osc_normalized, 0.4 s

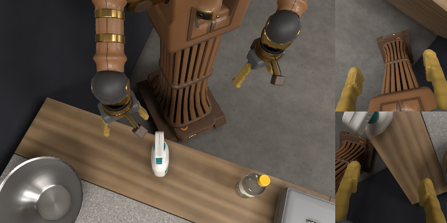R 410 -431 285, 0 0 -100, 0 -100 0, 97. L 429 -36 280, 0 0 -100, 0 -100 0, 100. Camera 681 -442 970, -34 17 -93, 42 91 1

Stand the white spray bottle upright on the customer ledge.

[0.131, 0.101, 0.104, -0.012, 0.006, -0.189, -0.74, 0.001, 0.000, 0.000, 0.000, 0.000, 0.000, -1.00]
